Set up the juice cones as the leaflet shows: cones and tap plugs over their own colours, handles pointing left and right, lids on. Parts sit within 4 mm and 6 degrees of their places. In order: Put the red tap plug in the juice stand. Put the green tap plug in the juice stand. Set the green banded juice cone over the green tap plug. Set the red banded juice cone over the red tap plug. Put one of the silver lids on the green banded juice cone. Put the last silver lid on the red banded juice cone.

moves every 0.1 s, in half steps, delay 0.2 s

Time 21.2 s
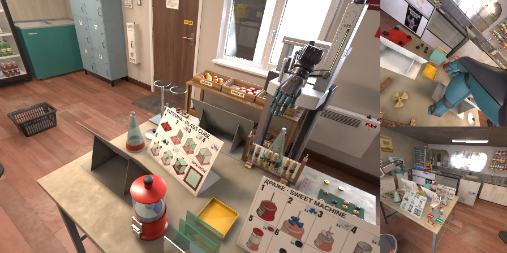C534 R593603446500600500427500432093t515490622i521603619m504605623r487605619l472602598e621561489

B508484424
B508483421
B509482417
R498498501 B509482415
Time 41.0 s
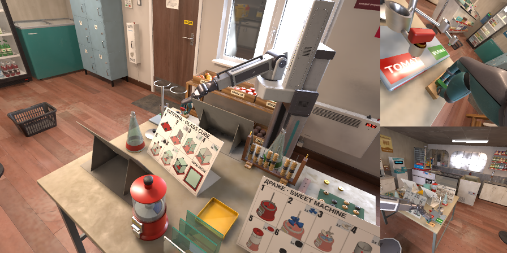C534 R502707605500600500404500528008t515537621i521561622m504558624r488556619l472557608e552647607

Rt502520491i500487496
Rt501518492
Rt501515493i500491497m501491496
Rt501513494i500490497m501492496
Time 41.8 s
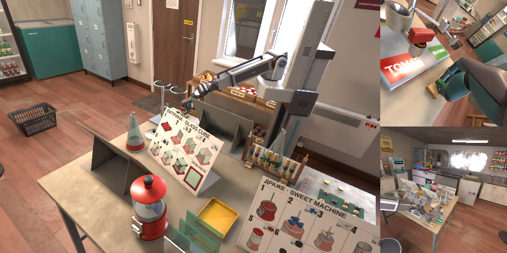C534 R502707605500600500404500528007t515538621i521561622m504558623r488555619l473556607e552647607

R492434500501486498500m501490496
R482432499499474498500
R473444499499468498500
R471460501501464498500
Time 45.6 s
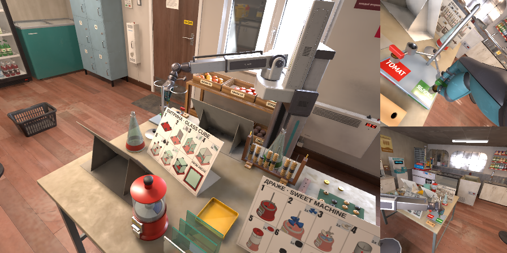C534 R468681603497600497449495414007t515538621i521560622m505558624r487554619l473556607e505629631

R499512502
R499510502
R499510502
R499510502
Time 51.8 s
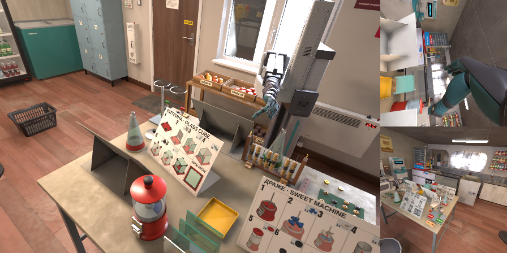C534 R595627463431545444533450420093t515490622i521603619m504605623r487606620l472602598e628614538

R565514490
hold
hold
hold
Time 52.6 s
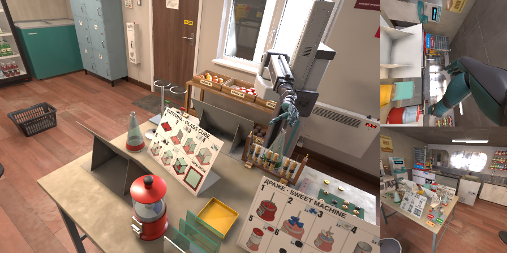C534 R612631460427540445535453419093t515490622i521603619m504605623r487606620l472602598e640617536

R599530500498504514500
R609536504500506516500
R607542512501508519500
R602550523503510519500
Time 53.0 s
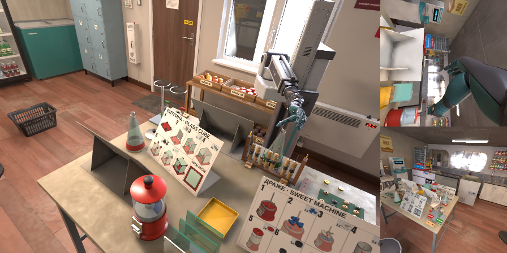C534 R628635459423534446537455419093t515490622i521603619m504605623r487606620l472602598e656624535

R593558533505512522500
R582570543508516523500
R561578549514520524500
R541584556519522524500
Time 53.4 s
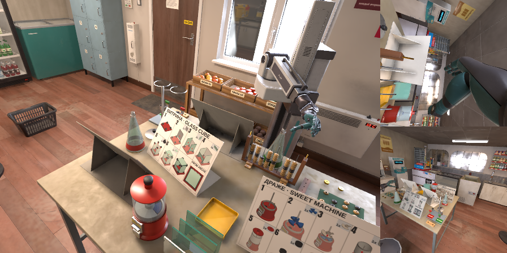C534 R648646465415522453537463415093t515490622i521603619m504605623r487606620l472602598e676636537

R523584562520524524500
R506582562523524523500
R497564551520520518500
R495534528512512507500
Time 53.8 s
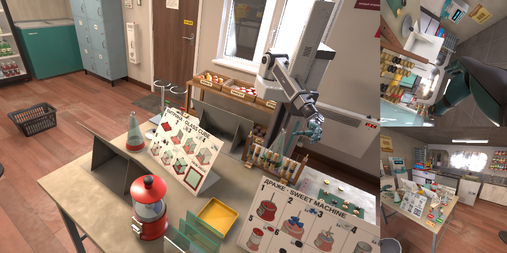C534 R656663477406510469529480406093t515490622i521603619m504605623r487606620l472602598e688651542

R495510509
hold
hold
R498498501500500500500
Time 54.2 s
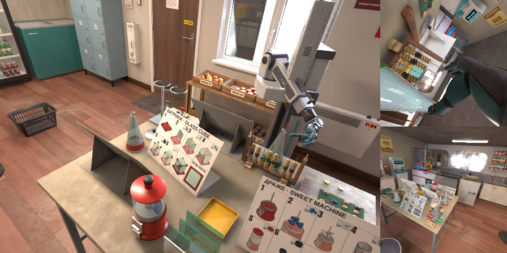C534 R656670482403507476523488403093t515490622i521603619m504605623r487606620l472602598e689654543

hold
R494504509501502502500
R485514519505504505500
R476524527509504506500
R473530530512506509500
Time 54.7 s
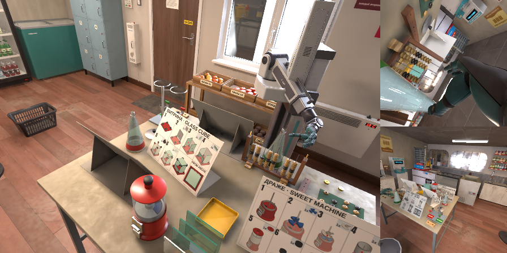C534 R655671483403506477522490403093t515490622i521603619m504605623r487606620l472602598e689656543

R476530529512506509500
R481524524509506506500
R487516517505504503500
hold
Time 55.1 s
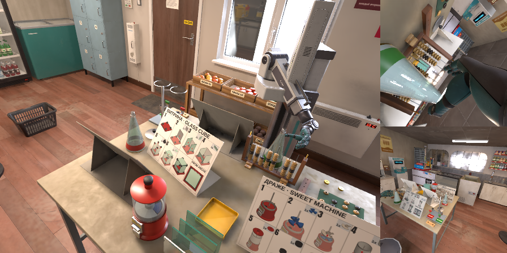C534 R650677489402501481519498402093t515490622i521603619m504605623r487606620l472602598e686660547

R497500503
hold
hold
hold
hold
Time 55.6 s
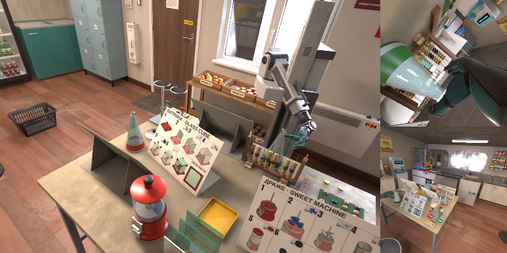C534 R649678490402500482518500402093t515490622i521603619m504605623r487606620l472602598e686661547

hold
R498496501
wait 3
R485498500t500504500i500497501m500496500r500496500l500498501
R472500497t500508500i500494502m500493500r500493500l500495503
R462500494t500510500i500491503m500490500r500490500l500493504
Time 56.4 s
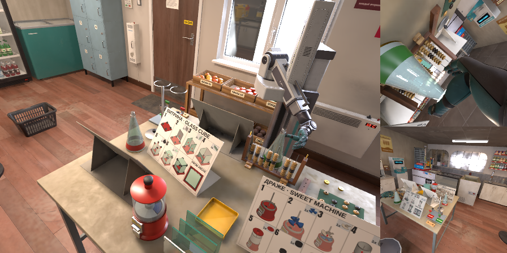C534 R649678490402500482518500402093t515490622i521603619m504605623r487606620l472602598e685661547

R460500495t500511500i500490503m500489500r500490499l500494503
R460498495t500511500i500490502m500489500r500490499l500493503
R464500497t500511500i500489501m500489500r500490500l500492503
R470500496t500510500i500489501m500489500r500489500l501491503
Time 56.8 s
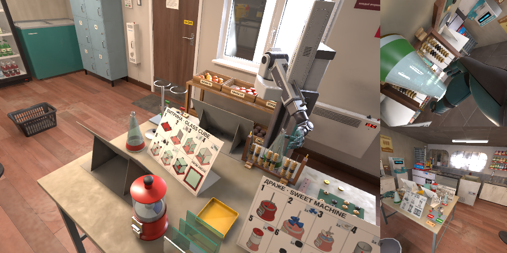C534 R641678489402500482518500402076t515502622i521593622m504593623r487594620l472594602e678661546

R478500498t500507500i500489500m500489500r500489500l501492503
R485498500t500506500i500489500m500489500r500489500l500492502
Rt500505500i500502500m500489500r500489500l500492502
Rt501501500i500498500m500500499r500497500
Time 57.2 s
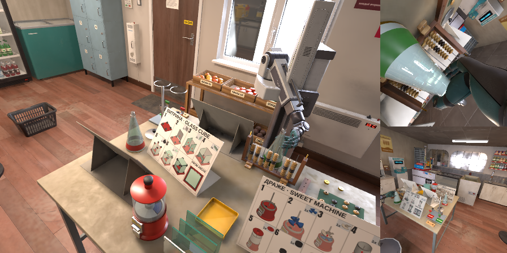C534 R636679487402500482518500402053t515513622i521581623m504580623r487580619l473584606e675661545

Rt501517497i500490499m500498498
Rt503531492i499481498m500494497
Rt503534490i499481498m500491498
Rt503535489i499476496m500486498r500499500l500499500
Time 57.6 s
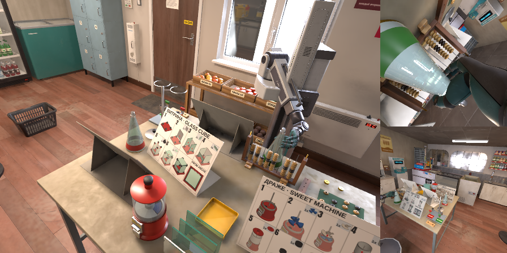C534 R635679488402500482518500402050t515514622i521580623m504577622r487575619l472577607e675661545

Rt504536488i500475496r500496500l500496500
R499494502m500485497r500494500l500494500
R504470509492504500500
R507444520480508499500t503537487i499476496m500487497r500495499
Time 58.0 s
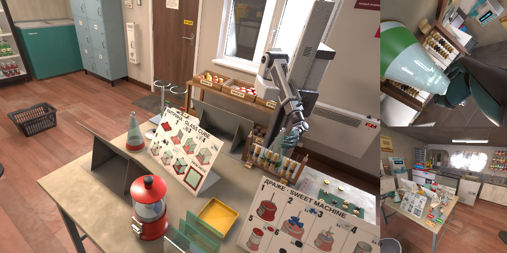C534 R635679488402500482518500402048t515515622i521579623m504576623r487574620l472574607e675661545

R512436534468510496500r500495499
R513440543460512495500
R513444545453514498500
R511450544451512497500
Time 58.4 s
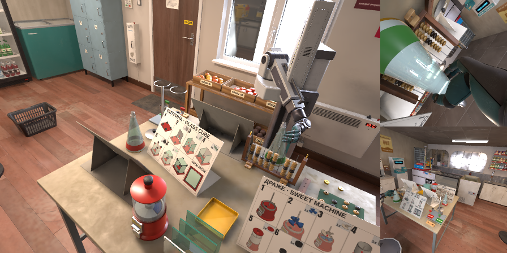C534 R637668493401500488512484402047t517515622i521579623m504575623r487572620l472571607e678656549

R507456543451510497500t500537487r501496499
R505456543451508497500
R503458542452506500500
R499460541451504499500
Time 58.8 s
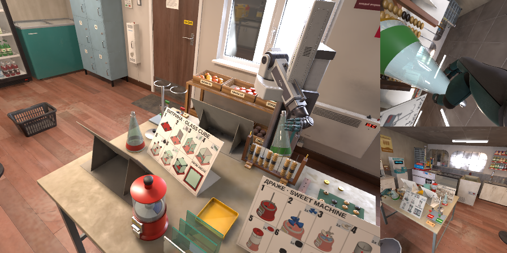C534 R640659502400500496504451413047t516515622i521579623m504575623r487572620l472571607e682656551

R494462540451504499500
R490462537451502499500
R481462532450502501500
R471462530450502501500
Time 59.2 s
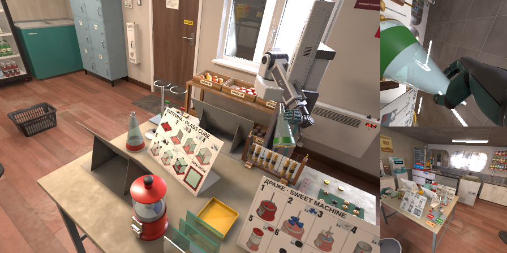C534 R639651510400501498501424435047t514515623i522578623m504575623r488572620l472571607e682655553

R456462526450502501500
R442462522450500501500
R422462521450500501500
R404464520451502499500
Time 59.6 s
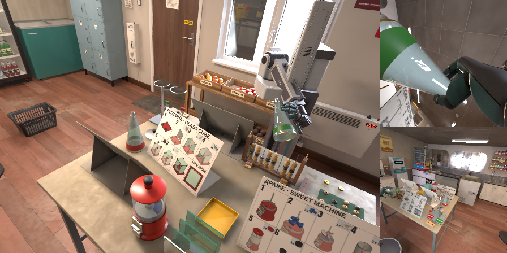C534 R632643515400500498500406465047t513515622i522578623m504576623r488573620l472571607e675654551

R385466521452502500500
R371468526454502500500
R365472532458504501500
R364476538459504499500t508537487i498478496m501487496r500495499
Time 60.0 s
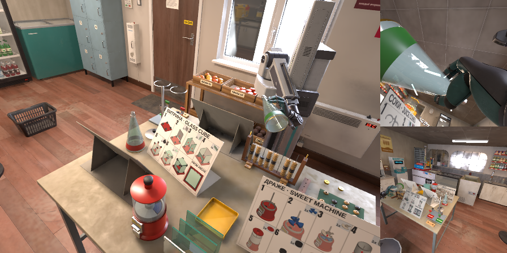C534 R611636519400500498500400498047t511514622i522577623m504576623r488573620l472571607e657651547

R368480545461504500500
R371484557461504500500
R375488564461504500500
R376492570461502498500
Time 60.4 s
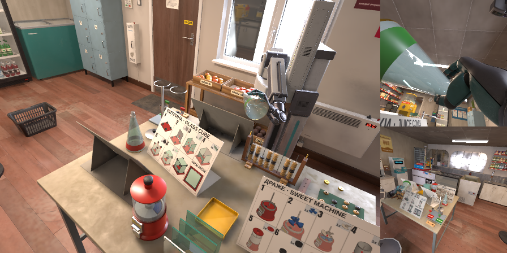C534 R583631527400500501500404527047t512514623i521577623m505575623r487573619l472571607e635648546

R379498575461502500500t508538486
R381502580463500500500
R385504583463498500500
R386506587463494498500
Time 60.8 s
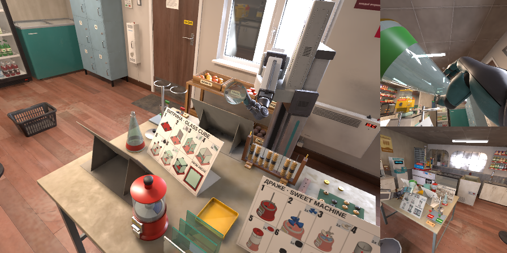C534 R558631542400500502501414552047t513514623i521577623m505575623r487573619l472571607e614646552

R387512590465492499500
R391516591466490497500
R397520593466488495500
R399524593466484495500t508538486
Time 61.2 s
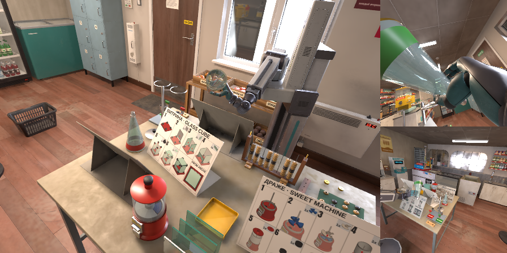C534 R534633560400499497498430571047t513514623i521578623m505575623r487573619l472571607e596645564

R396528594466482495500
R396530594467478493500
R398534597465476491500
R401536598464474488500
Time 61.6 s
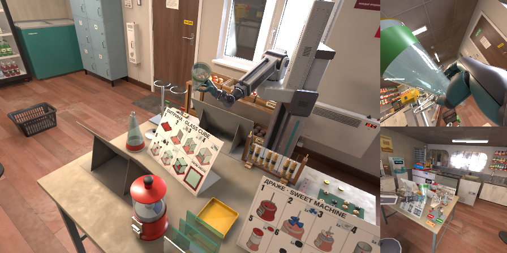C534 R512638578401500484486448585047t515514623i520578623m504575623r487572619l472571607e581645581

R402536594462472488500
R405536586462472486500
R409538579463474484500
R417538571465476482500
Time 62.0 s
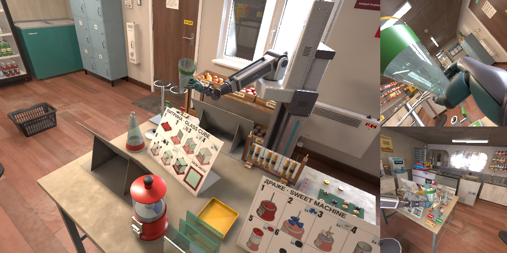C534 R491645597407499464466473590047t516515623i520578623m504575623r487571619l472571607e566646602

R431532556473482485500
R450522540483488487500t503537487m500488497r500498500
R473510522492494492500
Rt501537486i501476496
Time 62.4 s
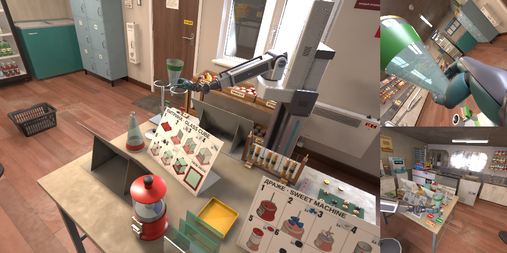C534 R475652609413499450450497587047t518515622i520579623m504575623r487571619l472571607e554648615

R499500502
hold
hold
Rt503536487m501487496r501496499
